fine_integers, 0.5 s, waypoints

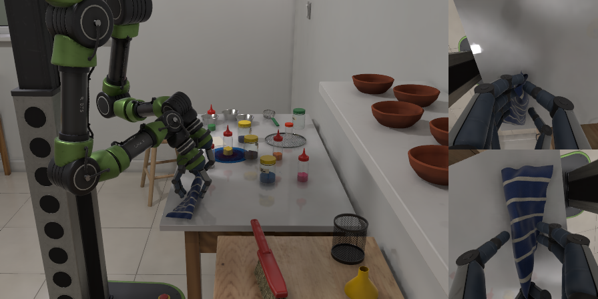R 301 -10 41, -1 0 -100, -99 16 1, 44, tips 0 -31 145, 12 30 147, -12 30 147. L 318 83 74, 1 0 -100, 99 -16 1, 0, tips 0 7 143, 12 -8 146, -12 -8 145. Base. Camera 507 -1347 728, -7 93 -37, 100 7 -1
30109,-1007,4052,20271,-23880,-62,4405,0,-3124,14547,1151,2988,14691,-1152,2995,14668,31757,8262,7442,23904,20291,46,0,0,701,14322,1152,-766,14550,-1152,-842,14506,0,0,0

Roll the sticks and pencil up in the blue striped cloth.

30151,-523,2952,20271,-23876,-62,5094,0,-3390,14547,1151,3348,14691,-1151,3260,14667,31749,8132,7778,23908,20291,43,0,0,528,14244,1152,-681,14436,-1152,-696,14441,4,-14,1
